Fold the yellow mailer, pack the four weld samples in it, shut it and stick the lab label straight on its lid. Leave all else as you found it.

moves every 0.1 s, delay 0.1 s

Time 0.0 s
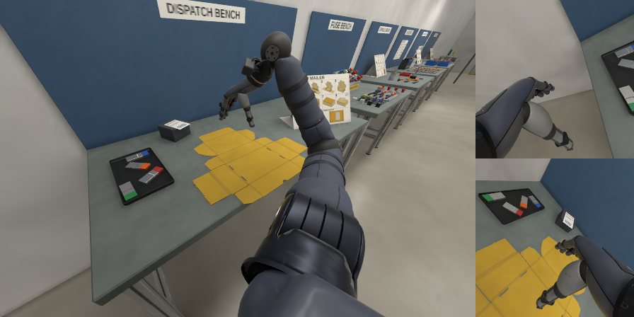C537 R498553375500600500415500552096t515488623i521606624m504606625r487607622l472604602e565567349 L384543303500600500585500448096t515512623i521394624m504394625r487393622l472396602e404551233 E442537

hold
R500498500 L500498500
R500495500e500495500 L500495500e500495500
R500490499e500491500 L500490500e500490500
R500485499e500486500 L500485499e500486500
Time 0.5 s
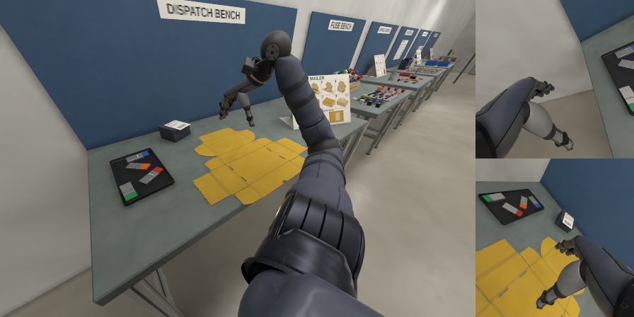C537 R498553375500600500415500552096t515488623i521606624m504606625r487607622l472604602e565567349 L384543303500600500585500448096t515512623i521394624m504394625r487393622l472396602e404551233 E442537

R500481499e500481500 L500481499e500482500
R500477500e500477500 L500477500e500477500
R500474500e500474500 L500474500e501474501
R500475500e500475500 L501475500e501476501
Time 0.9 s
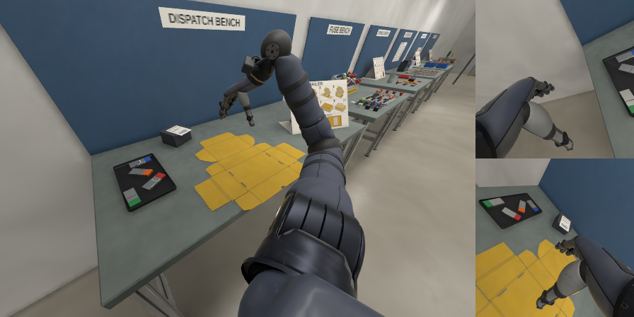C537 R498552375500600500415500552096t515488623i521606624m504606625r487607622l472604602e566566350 L383542303500600500585500448096t515512623i521394624m504394625r487393622l472396602e404550233 E442537

R500477500e500477500 L500477499e500477500
R500478500e500479500 L500479499e500479500
R500480499e500481500 L499480500e500480500
R500480499e500481500 L500480500e500480500
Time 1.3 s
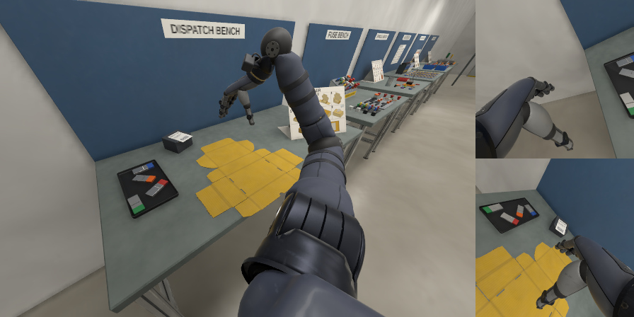C537 R498552375500600500415500552096t515488623i521606624m504606625r487607622l472604602e566566350 L384541303500600500585500448096t515512623i521394624m504394625r487393622l472396602e404550233 E442537

R500481500e500481500 L500481500e500481500
R500481500e500481500 L500482499e500482500
R500482500e500482500 L500482500e500482500
R500482500e500482500 L500481500e500481500
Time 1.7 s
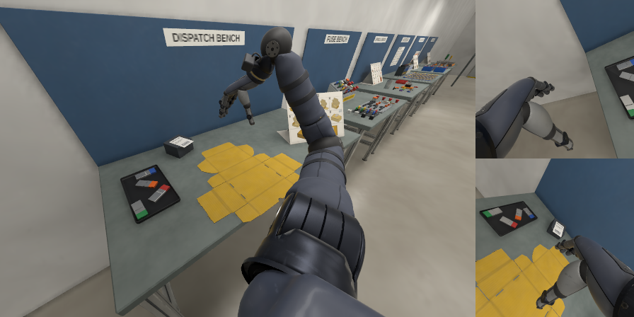C537 R498551375500600500415500552096t515488623i521606624m504606625r487607622l472604602e566565350 L384541303500600500585500448096t515512623i521394624m504394625r487393622l472396602e404549233 E442537

R500482500e500482500 L500482500e500482500
R500482499e500482500 L500482499e500482500
R500483499e500484500 L500483499e500484500
R500484500e500484500 L500484500e500484500
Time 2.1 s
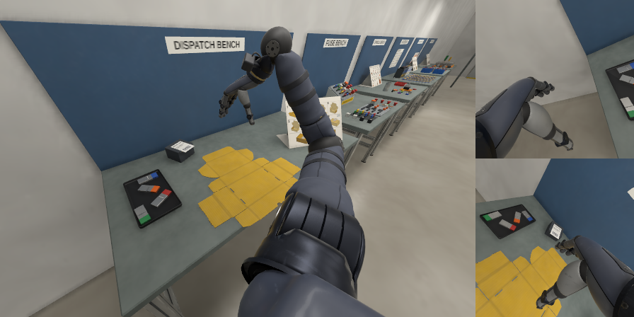C537 R498551375500600500415500552096t515488623i521606624m504606625r487607622l472604602e565565350 L384541302500600500586500448096t515512623i521394624m504394625r487393622l472396602e404549233 E442537

R500483500e500484500 L500484500e500484500
R500483500e500483500 L500483500e500483500
R500484500e500484500 L500484500e499484500
R500481499e500481500 L500481499e499480500
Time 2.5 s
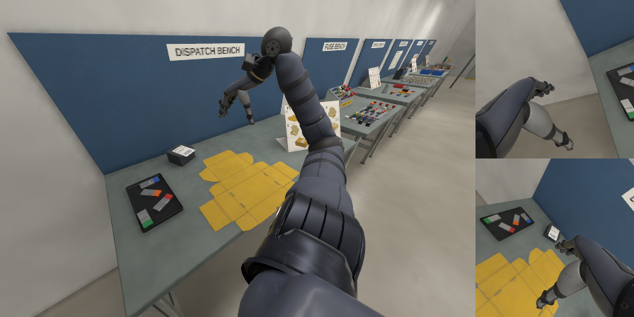C537 R498552375500600500415500552096t515488623i521606624m504606625r487607622l472604602e566566350 L384541303500600500585500448096t515512623i521394624m504394625r487393622l472396602e404550233 E442537

R500479499e500480500 L500479499e500480500
R500479499e500479500 L500479499e500479500
R500480500e500480500 L500481500e500481500
R500482500e500482500 L500482500e500482500
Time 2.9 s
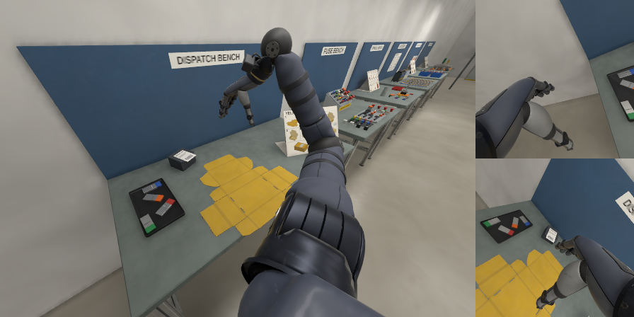C537 R498552375500600500415500552096t515488623i521606624m504606625r487607622l472604602e566566350 L384541303500600500586500448096t515512623i521394624m504394625r487393622l472396602e404550233 E442537

R500486500e500486500 L500486500e499485500
R500491500e500491499 L500490500e499489499
R500495500 L500495500
hold
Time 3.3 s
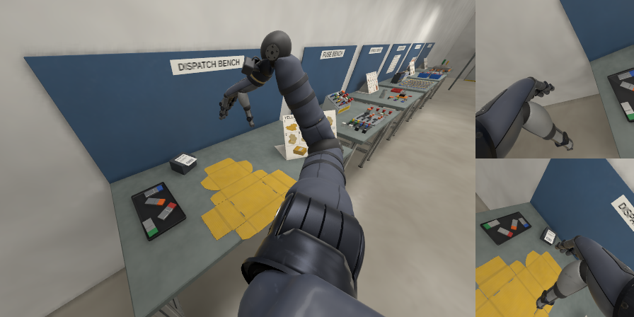C537 R498553375500600500415500552096t515488623i521606624m504606625r487607622l472604602e566567349 L384543303500600500585500448096t515512623i521394624m504394625r487393622l472396602e404551233 E442537

hold
hold
hold
R489513489500492500500 L501514486501508500500e484514481
R478526479500485501500 L502529473501515500500
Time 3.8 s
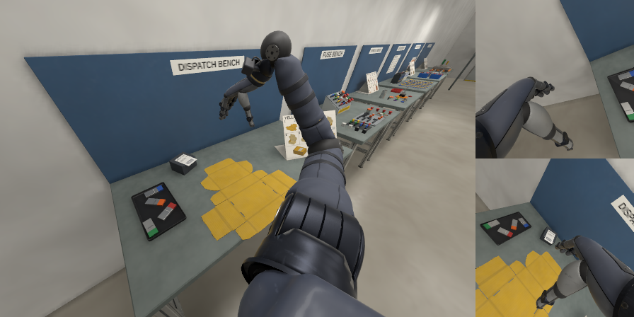C537 R497554374500600500414500551096t515488623i521606624m504606625r487607622l472604602e565568349 L384543302500600500585500447096t515512623i521394624m504394625r487393622l472396602e401553229 E442537

R473530475500483501500 L500538467501517500500e469529449
R474530474500482501500 L500538468501518500500e470517441
R476531475500482501500 L502538467500518500500e476517439
R477532477500483502500 L505537469500518499500e485524447
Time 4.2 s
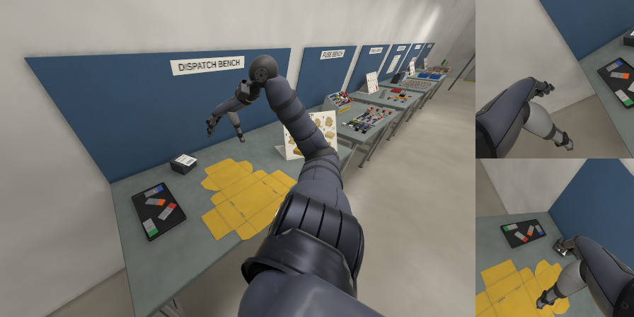C537 R487568364499600500403499526096t515488623i521606624m504606625r487607622l472604602e565577348 L385560289499600502568502427096t515512623i521394624m504394625r487393622l472396602e390564206 E442537

R477533478499483502500 L505537470500518499500
R476533477499482501500 L503537470501518500500
R474532476500482501500 L502538468501518500500
R474531475500483501500 L501538467501518499500
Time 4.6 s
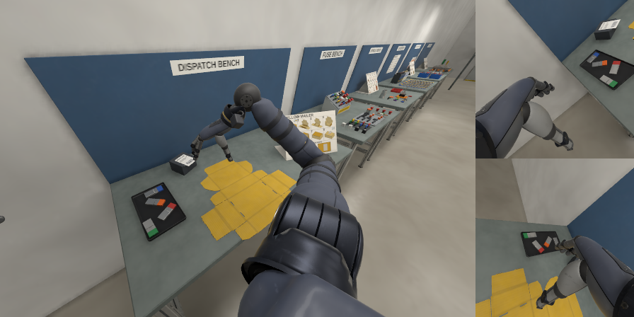C537 R476583353498600499400498499096t515488623i521606624m504606625r487607622l472604602e563581347 L386576275499600503545504411096t515512623i521394624m504394625r487393622l472396602e388578186 E442537

R475531475500483502500 L502537468501518499500
R476531476500482502500 L503536469500518500500e513528460
R476532477499482502500e488502505 L503536470500518500500
R476532478499483502500e479512505 L502537471501518500500
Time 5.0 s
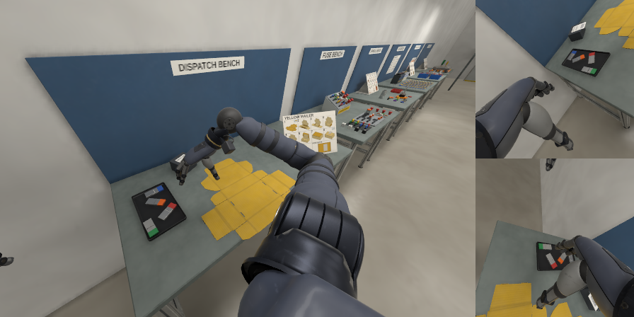C537 R465597342497600498404497472096t515488623i521606624m504606625r487607622l472604602e560581349 L388592262500600505519505402096t515512623i521394624m504394625r487393622l472396602e394590167 E442537

R475532477500483502500e473524503 L502538470501517500500
R474532476500483501500 L502537470501517500500
R475532476500483501500 L502537470501518500500
R476531477500482502500 L502537470500518500500
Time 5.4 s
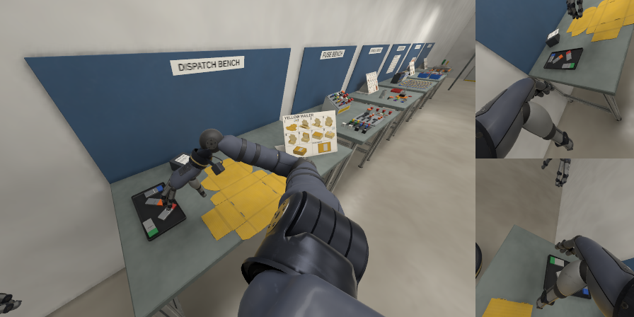C537 R454611331496600496415495448096t515488623i521606624m504606625r487607622l472604602e547593349 L389609249501600506492506401096t515512623i521394624m504394625r487393622l472396602e402595150 E442537

R476531477500482502500 L503537470500518500500
R478529478500484501500 L503534473501516500500
R486518487500491501500 L501521483501510500500
R496505496500497501500 L500506494
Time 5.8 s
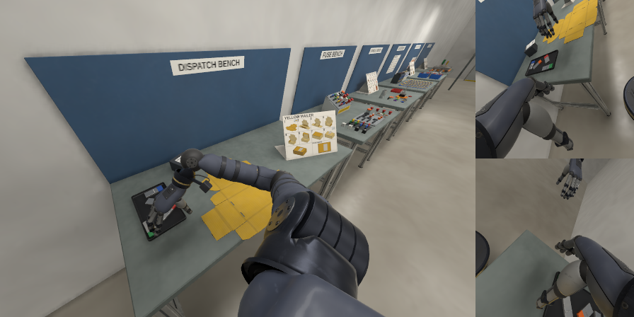C537 R444624321496600495431494428096t515488623i521606624m504606625r487607622l472604602e535602346 L391624237502600507468507406096t515512623i521394624m504394625r487393622l472396602e408596141 E442537

hold
hold
R500500500
hold
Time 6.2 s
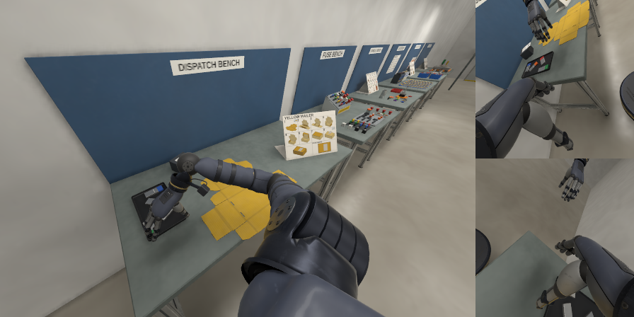C537 R444624321495600495432493427096t515488623i521606624m504606625r487607622l472604602e535602346 L390624236502600507467507406096t515512623i521394624m504394625r487393622l472396602e408596140 E442537

hold
L499500500
L500500500
hold
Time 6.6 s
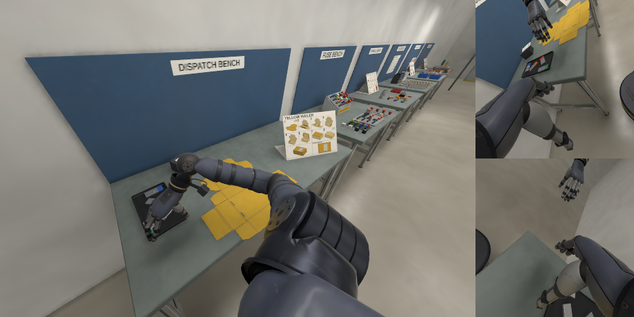C537 R444624321495600495431493428096t515488623i521606624m504606625r487607622l472604602e535602346 L390624236502600507467507406096t515512623i521394624m504394625r487393622l472396602e408596141 E442537

hold
hold
B500500499
B500500495
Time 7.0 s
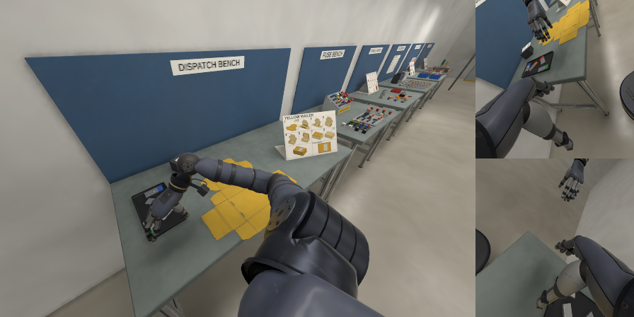C537 R444624321495600495431493428096t515488623i521606624m504606625r487607622l472604602e535602346 L390624236502600507467507406096t515512623i521394624m504394625r487393622l472396602e408596141 E442537

B500500489
B500500482
B500500476
R501500501 B500500471
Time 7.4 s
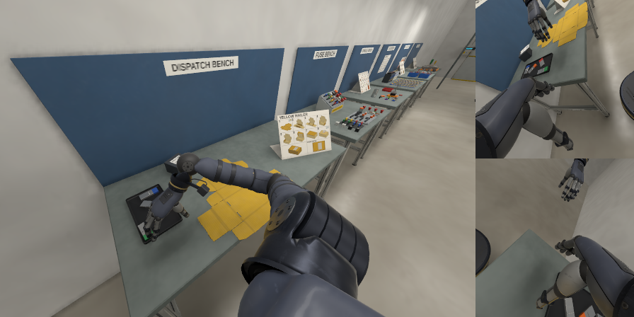C537 R444624321495600495431493428096t515488623i521606624m504606625r487607622l472604602e535602346 L390624236502600507467508406096t515512623i521394624m504394625r487393622l472396602e408596141 E442537

L500500501 B500500466
B500500461
B500500456
B500500451
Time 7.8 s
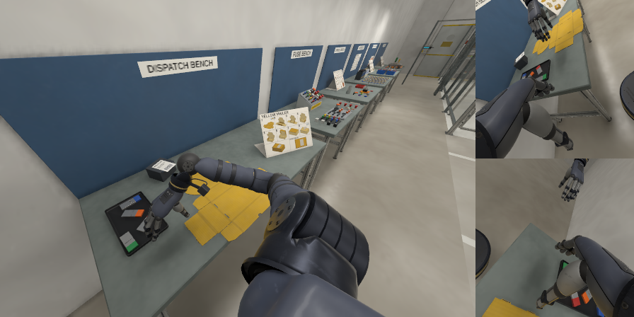C537 R444624321495600495431493428096t515488623i521606624m504606625r487607622l472604602e535602346 L390624236502600507467507406096t515512623i521394624m504394625r487393622l472396602e408596141 E442537

B500500446
R501500500 L501499501 B500500441
B500500437
B500500434
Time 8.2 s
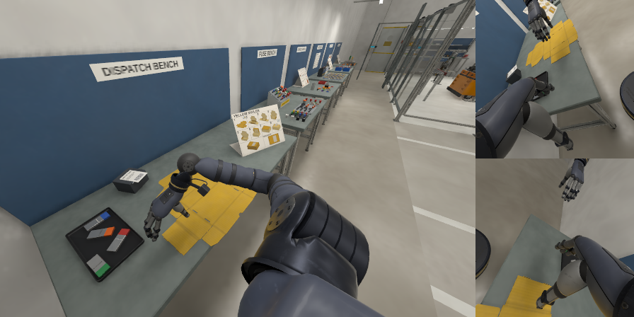C537 R444624321495600495431493428096t515488623i521606624m504606625r487607622l472604602e536602346 L390624236502600507467507406096t515512623i521394624m504394625r487393622l472396602e408596141 E442537

B500500431
B500500427
R501499500 B500500424
B500500422
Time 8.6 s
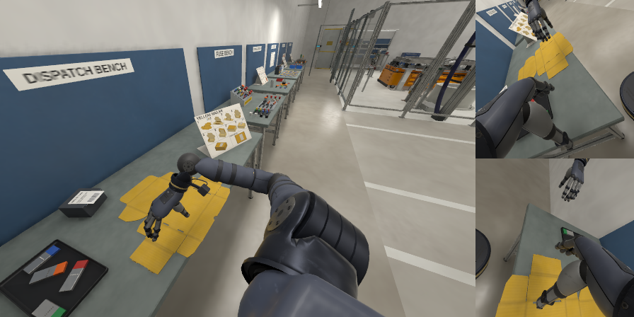C537 R444624321495600495431493428096t515488623i521606624m504606625r487607622l472604602e536602346 L390624236502600507467507406096t515512623i521394624m504394625r487393622l472396602e408596141 E442537

B500500420
B500500418
R500500500 L500500500 B500500417
B500500416
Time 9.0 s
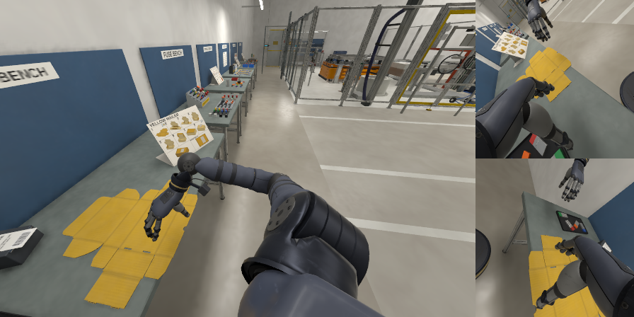C537 R444624321495600495431493428096t515488623i521606624m504606625r487607622l472604602e536602346 L390624236503600507467507406096t515512623i521394624m504394625r487393622l472396602e408596141 E442537

B500500415
B500500415
R501500500 B500500416
B500500417
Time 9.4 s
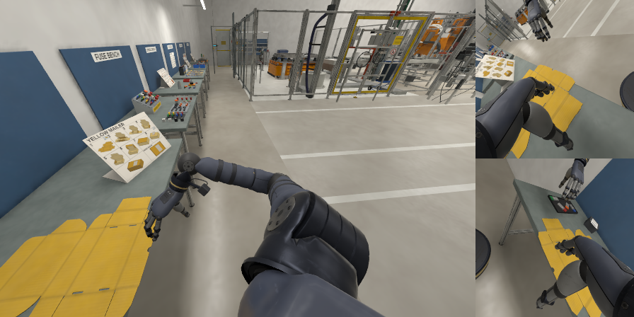C537 R444624321495600495431493428096t515488623i521606624m504606625r487607622l472604602e536602346 L390624236503600507467507406096t515512623i521394624m504394625r487393622l472396602e408596141 E442537

B500500417
B500500419
B500500421
B500500424
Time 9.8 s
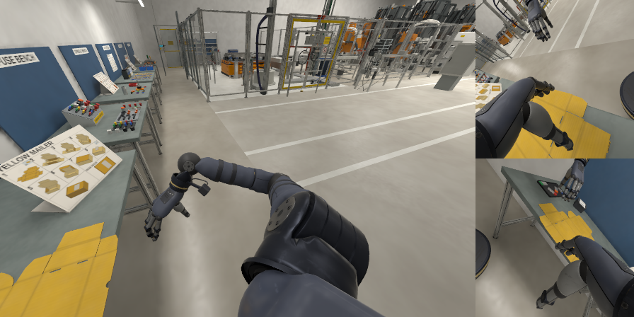C537 R444624322495600495431493428096t515488623i521606624m504606625r487607622l472604602e532602346 L390624236502600507467507406096t515512623i521394624m504394625r487393622l472396602e410596138 E442537

B500500427
B500500430
B500500433
B500500437
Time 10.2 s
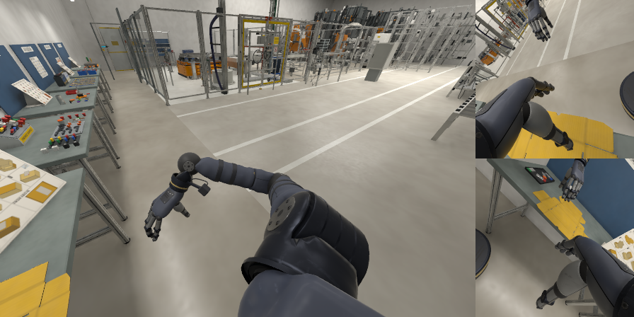C537 R444624322495600495431493428096t515488623i521606624m504606625r487607622l472604602e536602346 L390624236502600507467507406096t515512623i521394624m504394625r487393622l472396602e408596141 E442537

B500500441
B500500445
R499500499 L500500499 B500500450
B500500455
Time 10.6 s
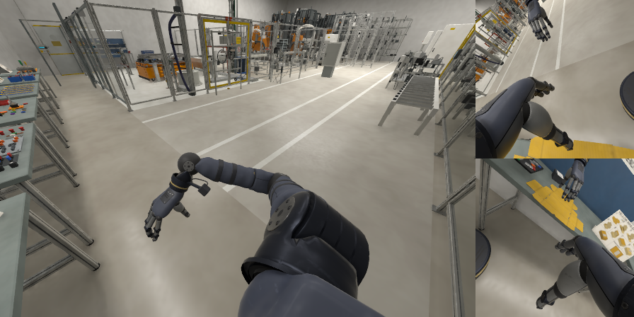C537 R444624321495600495431493428096t515488623i521606624m504606625r487607622l472604602e536602346 L390624236502600507467507406096t515512623i521394624m504394625r487393622l472396602e408596141 E442537

B500500460
B500500465
B500500471
L500500499 B500500477
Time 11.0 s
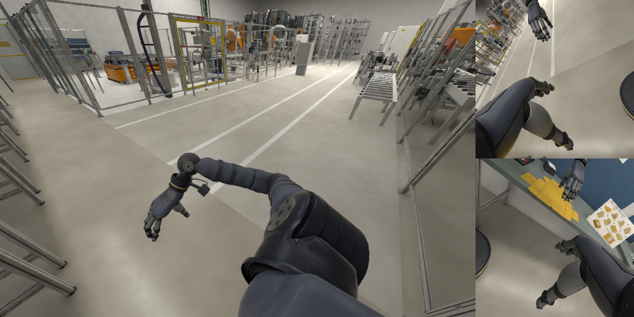C537 R444624321495600495431493428096t515488623i521606624m504606625r487607622l472604602e535602346 L390624236502600507467507406096t515512623i521394624m504394625r487393622l472396602e408596141 E442537

B500500482
R499499499 B500500487
L500500499 B500500493
B502500499
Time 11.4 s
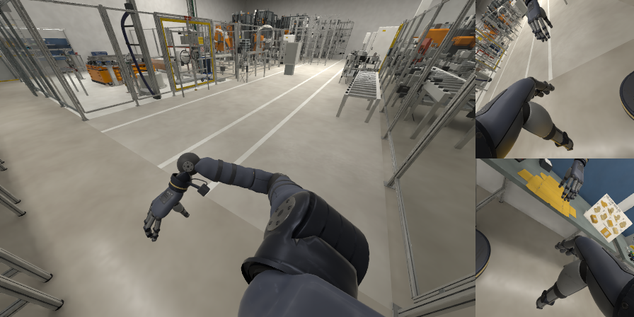C537 R444624321495600495431493428096t515488623i521606624m504606625r487607622l472604602e535602346 L390624236502600507467507406096t515512623i521394624m504394625r487393622l472396602e408596141 E442537

B508500501
B517500501
B527500500
B535500500
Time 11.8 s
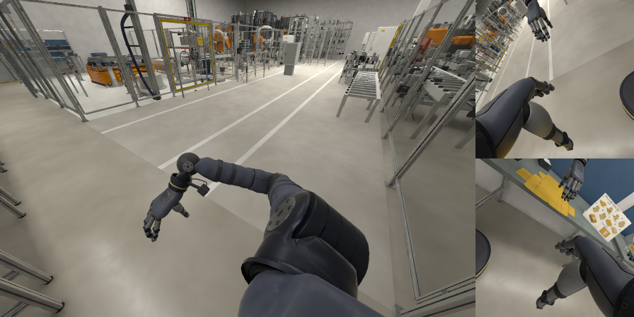C537 R443624321495600495431493428096t515488623i521606624m504606625r487607622l472604602e534602347 L390624236502600507467508406096t515512623i521394624m504394625r487393622l472396602e407596141 E442537

L497501502 B543500500
B550500500
B555500500
B560500500
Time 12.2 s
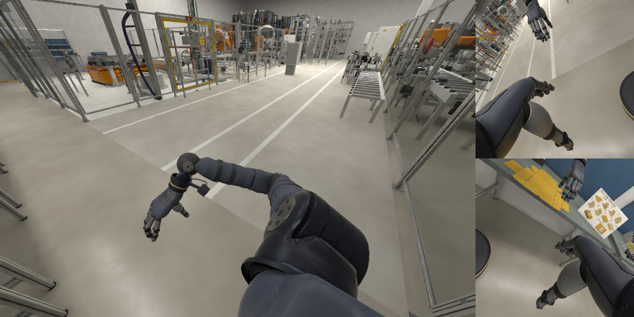C537 R444624321495600495431493428096t515488623i521606624m504606625r487607622l472604602e535602346 L390624236502600507467507406096t515512623i521394624m504394625r487393622l472396602e408596141 E442537

B564500500
B567500500
B568500500
B568500500
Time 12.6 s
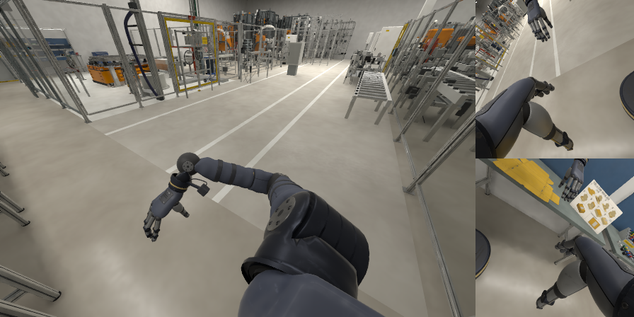C537 R444624321495600495431493428096t515488623i521606624m504606625r487607622l472604602e535602346 L390624236502600507467507406096t515512623i521394624m504394625r487393622l472396602e408596141 E442537

B567500500
B565500500
B561500500
B556500500
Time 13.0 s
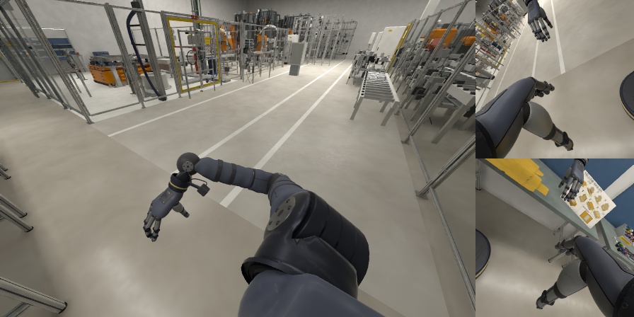C537 R444624321495600495431493428096t515488623i521606624m504606625r487607622l472604602e536602346 L390624236503600507467507406096t515512623i521394624m504394625r487393622l472396602e409596140 E442537

B551500500
R502499499500500500500 B544500500
B536500500
B528500500
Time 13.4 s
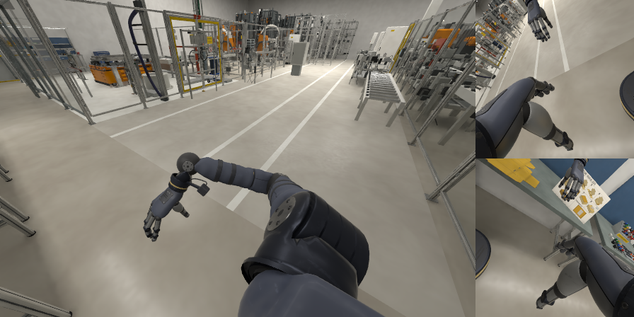C537 R444624321495600495431493428096t515488623i521606624m504606625r487607622l472604602e536602345 L391624236503600507467507406096t515512623i521394624m504394625r487393622l472396602e409596140 E442537

B519500500
B510500500
B503500501
B500500506
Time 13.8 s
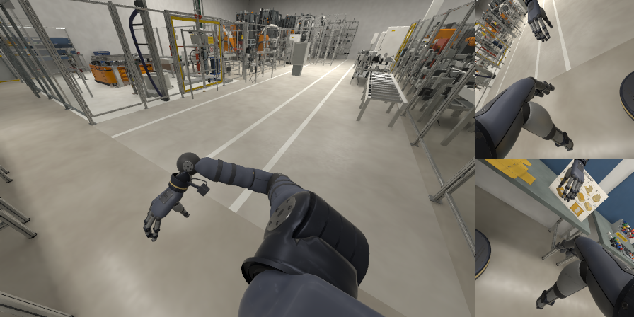C537 R444624321495600495431493428096t515488623i521606624m504606625r487607622l472604602e536602346 L390624236503600507467507406096t515512623i521394624m504394625r487393622l472396602e409596140 E442537

B499500513
B500500521
R498501500 L499501499 B500500528
R498500499 B500500534
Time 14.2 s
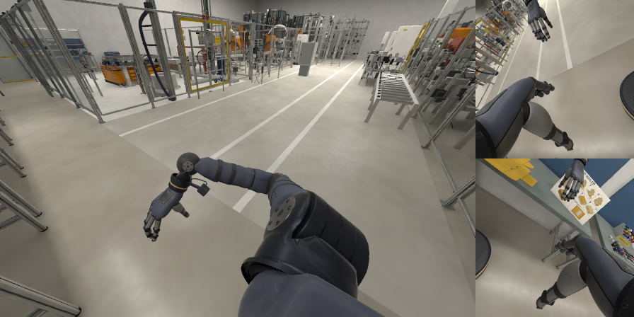C537 R444624321495600495431493428096t515488623i521606624m504606625r487607622l472604602e536602345 L390624236502600507467507406096t515512623i521394624m504394625r487393622l472396602e407596142 E442537

B500500540
B500500546
B500500552
L499500499 B500500557
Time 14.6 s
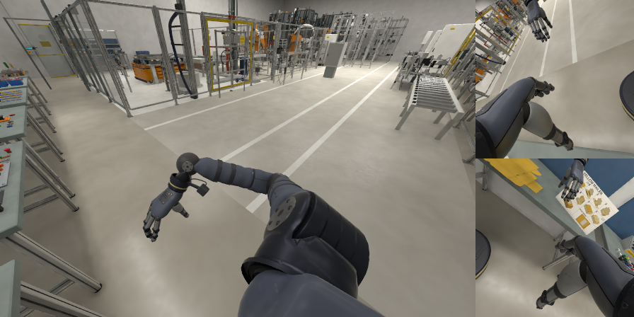C537 R444624321495600495431493428096t515488623i521606624m504606625r487607622l472604602e535602346 L390624236502600507467507406096t515512623i521394624m504394625r487393622l472396602e408596140 E442537

B500500562
B500500566
R500500499 B500500570
B500500574
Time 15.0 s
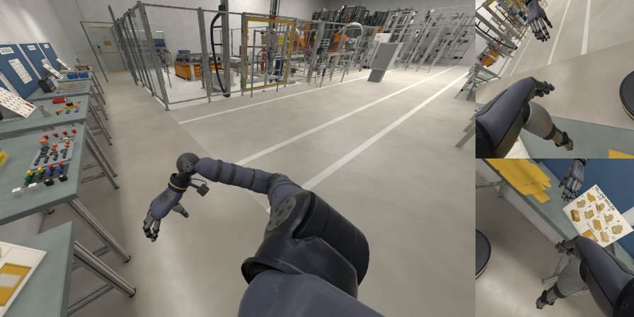C537 R444624321495600495431493428096t515488623i521606624m504606625r487607622l472604602e535602346 L390624236502600507467507406096t515512623i521394624m504394625r487393622l472396602e408596140 E442537

B500500577
B500500579
B500500581
B500500582
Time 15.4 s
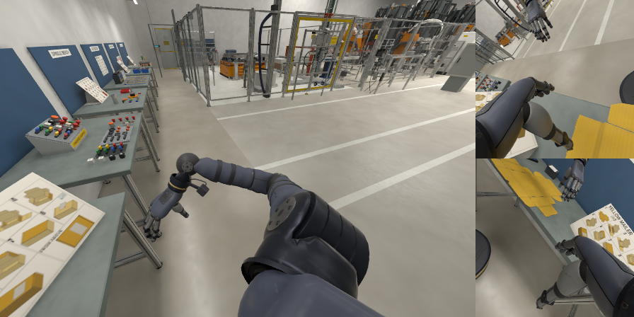C537 R444624321495600495431493428096t515488623i521606624m504606625r487607622l472604602e535602346 L390624236502600507467507406096t515512623i521394624m504394625r487393622l472396602e408596140 E442537

L501499499 B500500583
B500500584
R500500500 B500500583
B500500582
